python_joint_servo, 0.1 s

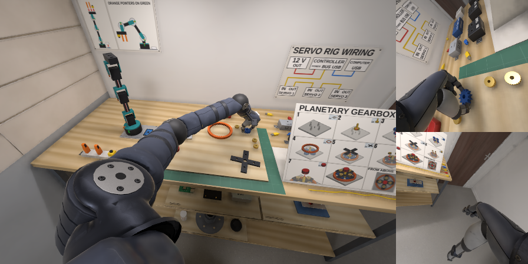R joints 38 123 -29 123 108 -51 18, 388 -434 268, 0 0 -100, 100 0 0, 96, tips 15 -12 123, 21 106 124, 4 106 125, -13 107 122, -28 104 102. L joints 58 43 -46 60 56 -56 -13, 707 414 25, 6 20 -98, -96 29 0, 19, tips 15 -22 124, 15 -68 125, 7 -43 71, -10 -41 63, -21 -39 57. Torso joints 585. Base. Head 52 40. Camera 103 67 546, 47 60 -64, 79 -62 0
right.servo_j([0.655, 2.150, -0.505, 2.154, 1.884, -0.886, 0.314])
right.gripper.move(0.096)
right.move_thumb(0.015, -0.012, 0.123)
right.move_index(0.021, 0.106, 0.124)
right.move_middle(0.004, 0.106, 0.125)
right.move_ring(-0.013, 0.107, 0.122)
right.move_little(-0.028, 0.104, 0.102)
left.servo_j([1.008, 0.752, -0.811, 1.051, 0.976, -0.983, -0.223])
left.gripper.move(0.019)
left.move_thumb(0.015, -0.022, 0.124)
left.move_index(0.015, -0.068, 0.125)
left.move_middle(0.007, -0.043, 0.071)
left.move_ring(-0.010, -0.041, 0.063)
left.move_little(-0.021, -0.039, 0.057)
torso.move(0.585)
base.move(0.000, 0.000, 0.000)
head.move(0.905, 0.696)

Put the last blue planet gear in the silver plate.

left.servo_j([1.011, 0.752, -0.811, 1.052, 0.977, -0.987, -0.222])
left.gripper.move(0.003)
left.move_thumb(0.017, -0.045, 0.118)
left.move_index(0.018, -0.047, 0.118)
left.move_middle(0.007, -0.043, 0.068)
left.move_ring(-0.010, -0.041, 0.060)
left.move_little(-0.020, -0.040, 0.054)
